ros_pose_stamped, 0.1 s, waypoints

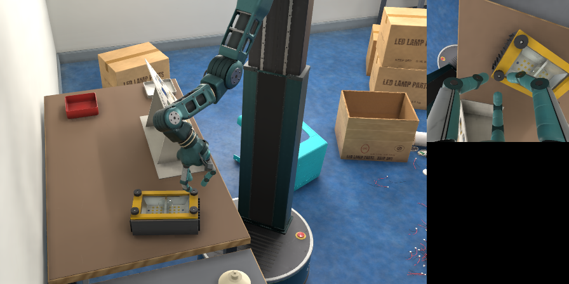R 491 -51 124, 1 0 -100, 43 -90 0, 40, tips 0 -28 152, 25 14 153, -24 14 152. Base. Camera 1525 489 1117, -74 -34 -58, -42 91 0
pose: {position: {x: 0.4909, y: -0.0513, z: 0.1244}, orientation: {x: -0.975, y: -0.222, z: -0.003, w: 0.000}}
gripper: {position: 0.0397}
thumb: {thumb_x: 0.0000, thumb_y: -0.0284, thumb_z: 0.1522}
index: {index_x: 0.0246, index_y: 0.0142, index_z: 0.1527}
middle: {middle_x: -0.0240, middle_y: 0.0139, middle_z: 0.1520}
base: {forward: 0.0000, left: 0.0000, turn_left: 0.000}

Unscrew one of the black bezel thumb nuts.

pose: {position: {x: 0.4950, y: -0.0518, z: 0.1222}, orientation: {x: -0.973, y: -0.229, z: -0.002, w: 0.001}}
gripper: {position: 0.0401}
thumb: {thumb_x: 0.0000, thumb_y: -0.0286, thumb_z: 0.1523}
index: {index_x: 0.0248, index_y: 0.0141, index_z: 0.1519}
middle: {middle_x: -0.0244, middle_y: 0.0139, middle_z: 0.1521}
base: {forward: 0.0006, left: 0.0000, turn_left: -0.002}
